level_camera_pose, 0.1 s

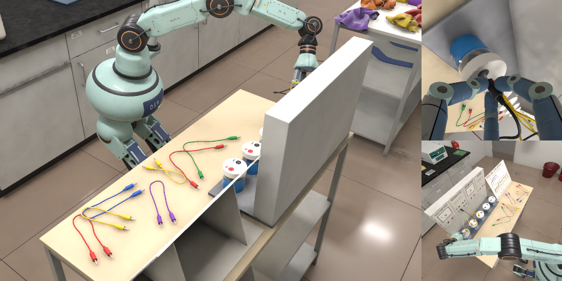R 366 852 1397, -8 78 -62, -3 -63 -78, 11, tips 0 -13 145, 12 6 144, -12 6 144. Base. Camera 984, 1 61 79, 100 -2 0
R592713599492578438497437422011t500500500i500500500m500500500 B500500500

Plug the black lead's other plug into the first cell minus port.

R592714599492578438497437422000i489499495m511498495
